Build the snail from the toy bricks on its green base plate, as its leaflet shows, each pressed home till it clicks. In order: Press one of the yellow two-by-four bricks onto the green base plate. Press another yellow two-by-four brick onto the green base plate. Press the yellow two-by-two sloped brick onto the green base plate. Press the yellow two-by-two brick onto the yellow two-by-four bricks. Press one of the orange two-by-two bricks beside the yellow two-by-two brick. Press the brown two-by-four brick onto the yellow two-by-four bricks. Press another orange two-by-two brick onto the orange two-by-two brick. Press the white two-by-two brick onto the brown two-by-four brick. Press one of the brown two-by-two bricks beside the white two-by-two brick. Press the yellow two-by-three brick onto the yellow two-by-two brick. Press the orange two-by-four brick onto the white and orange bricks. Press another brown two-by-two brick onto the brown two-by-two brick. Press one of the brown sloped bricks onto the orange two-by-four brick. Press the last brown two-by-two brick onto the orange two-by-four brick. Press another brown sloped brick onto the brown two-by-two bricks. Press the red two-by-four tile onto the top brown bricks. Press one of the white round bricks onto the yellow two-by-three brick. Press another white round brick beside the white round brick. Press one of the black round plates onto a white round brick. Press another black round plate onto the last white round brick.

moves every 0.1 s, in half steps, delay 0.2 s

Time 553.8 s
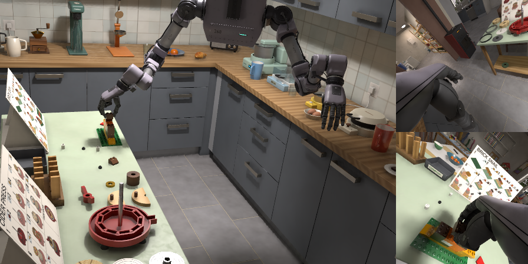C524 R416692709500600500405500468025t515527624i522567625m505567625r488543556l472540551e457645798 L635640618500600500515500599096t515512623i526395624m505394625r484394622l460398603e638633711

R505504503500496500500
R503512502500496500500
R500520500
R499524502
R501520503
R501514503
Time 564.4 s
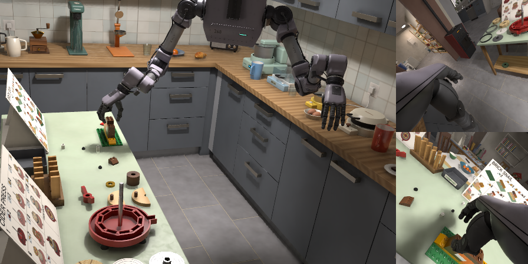C524 R421693693500600500412500452049t515515624i523579625m505579625r489540566l473537560e463650786 L635640618500600500515500599096t515512623i526395624m505394625r484394622l460398603e638633711

R527500402500476500500
R527502402498478499500
R525514401498478499500
R523528409500478500500
R519546428499478502500
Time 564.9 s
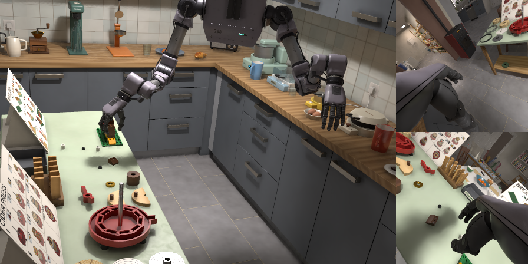C524 R428693667500600501425501434049t515515624i523579625m505579625r489540566l473537560e473652762 L635640618500600500515500599096t515512623i526395624m505394625r484394622l460398603e638633711

R514562448497480501500
R507562476498486499500
R502550489498490499500
R501532498
R500514500
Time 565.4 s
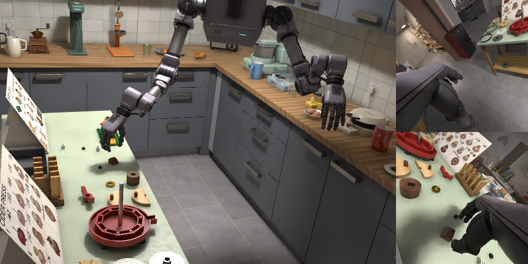C524 R431706652500600501437501422049t515515624i523579625m505579625r489540566l473537560e477648746 L635640618500600500515500599096t515512623i526395624m505394625r484394622l460398603e638633711

hold
hold
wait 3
R499502502
hold
hold
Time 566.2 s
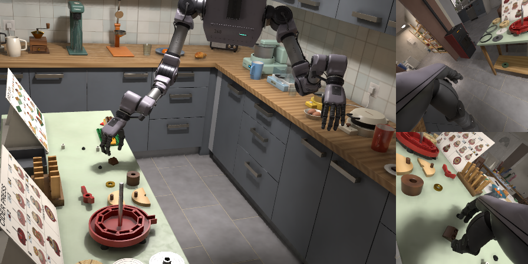C524 R431709652500600500438500422049t515515624i523579625m505579625r489540566l473537560e477648745 L635640618500600500515500599096t515512623i526395624m505394625r484394622l460398603e638633711

hold
R498520499500504500500t500503500i500498500m500497500
R497542498499506502500t501509500i500496500m500496500l500500499
R499550497t500501500i500499500m500499500l500501500
R499544497t500504500i500498500m500498500l500500499
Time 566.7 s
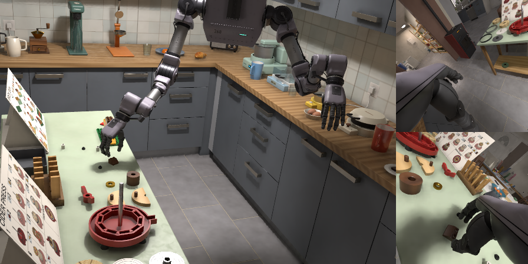C524 R431712652501600500437500423047t515516624i523578625m505577625r489540566l473537560e477648745 L635640618500600500515500599096t515512623i526395624m505394625r484394622l460398603e638633711

R499528497500500500500t500497500i500500501m500500501l500500501
R498514499
hold
hold
Ri500500499
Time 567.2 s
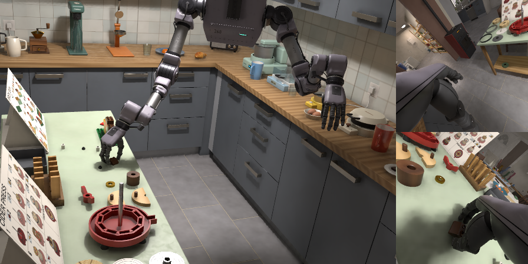C524 R431720651500600500436500423043t515518624i523576626m505576626r489540566l473538560e478646741 L635640618500600500515500599096t515512623i526395624m505394625r484394622l460398603e638633711

hold
Rt500502500i500496499m500497499
R500502500t500505500m500494499
R499504502i500496500
Rt500504500i500496500m500495500
Rt500503500m500496500
Rt500503500i500496500m500496500
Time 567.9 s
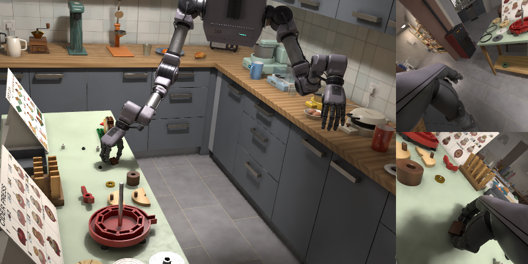C524 R431720652500600500436500423035t515521624i523572625m505570625r489540566l473538560e478646741 L635640618500600500515500599096t515512623i526395624m505394625r484394622l460398603e638633711

Rt500504500i500497500m500495500
Rt500499500i500497500m500501500
Ri500496500m500501500
R500496500500502500500t500507499i500498500m500496499l500500499
R500472500500504500500t502525494i499492498m500488496r500500498l500500498
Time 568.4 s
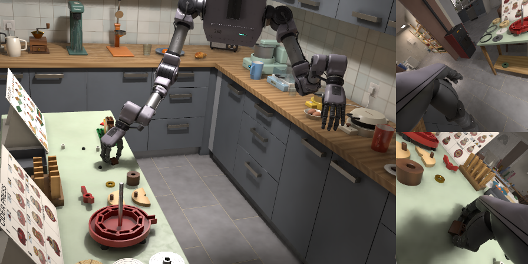C524 R431720652500600500436500423030t515522624i522567625m505568625r489540566l473538560e478646741 L635640618500600500515500599096t515512623i526395624m505394625r484394622l460398603e638633711

R499446502500506500500t504539486i499485495m500482493r500500497l500500497
R495422509500512500500t505541482i498481493m500480491
R493410519500518500500t504540482i498479492m500478490r500500497l500500497
R493412535500520500500r500500497
R489420554503522499500l500500498
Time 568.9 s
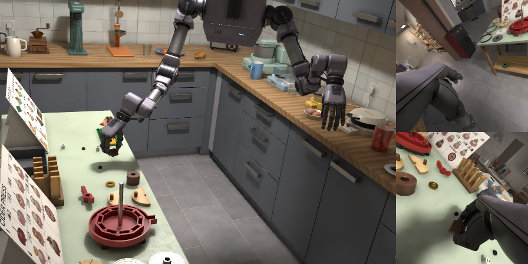C524 R430708653500600499431499428025t515526624i522567625m505566625r489540563l473538557e478648745 L635640618500600500515500599096t515512623i526395624m505394625r484394622l460398603e638633711

R486440573503522499500r500500497l500500498
R480454586500522500500
R479472596501522498500t506540482r500501497l500501498
R475486599503520499500
R475496599503520499500
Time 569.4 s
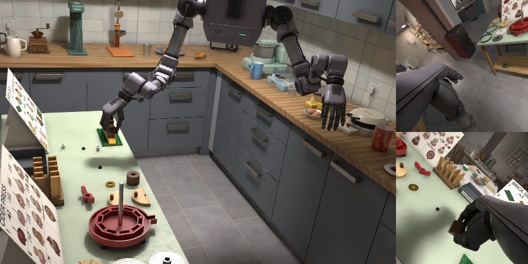C524 R426691670499600499418499443025t514526624i522566625m505566625r489540559l473538554e474652759 L635640618500600500515500599096t515512623i526395624m505394625r484394622l460398603e638633711

R475502599500522500500r500501499l500501498
R477502591500520500500
R479502583502518501500
R485504565503514499500
R490510545501510498500
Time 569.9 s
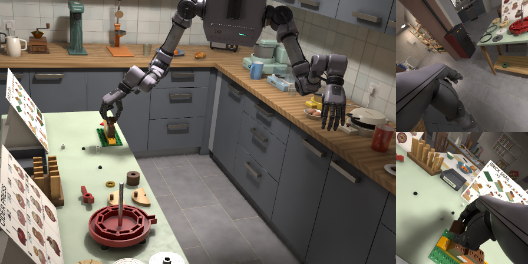C524 R420690695499600500409499459025t515526624i522566625m505566625r488542557l472539551e465651783 L635640618500600500515500599096t515512623i526395624m505394625r484394622l460398603e638633711

R494510522
R498510508
R500506500
R500504500
hold
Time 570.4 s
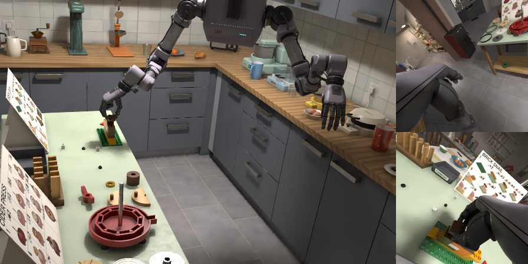C524 R419692703500600500407500464025t515526624i522566625m505566625r488542557l472539551e461648793 L635640618500600500515500599096t515512623i526395624m505394625r484394622l460398603e638633711

hold
hold
R500512500500498500500
R499524502500496500500
R500528504
R500522504
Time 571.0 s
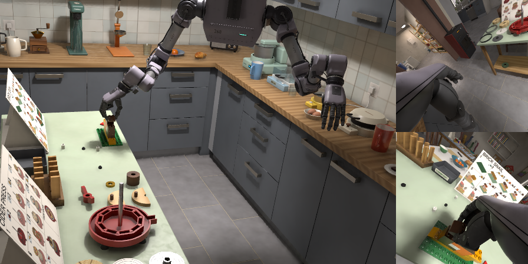C524 R419693703500600500407500464025t515526624i522566625m505566625r488542557l472539551e461648793 L635640618500600500515500599096t515512623i526395624m505394625r484394622l460398603e638633711

R499516502
R500512500
R500506500
R500504500
hold
